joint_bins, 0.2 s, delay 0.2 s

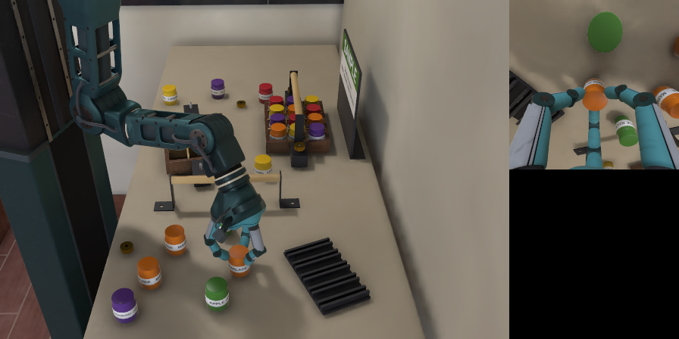R joints 12 -16 118 -13 -64 -161, 338 -78 891, 0 0 -100, -87 50 0, 32, tips 0 -24 151, 23 13 151, -20 11 151. Torso joints 807. Base. Camera 608 -783 1632, -26 77 -59, 95 31 -1

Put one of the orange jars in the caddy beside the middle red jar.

128 128 134 129 121 126 30 128 128 128 128 128 128 128 128 128 128 128 128 128
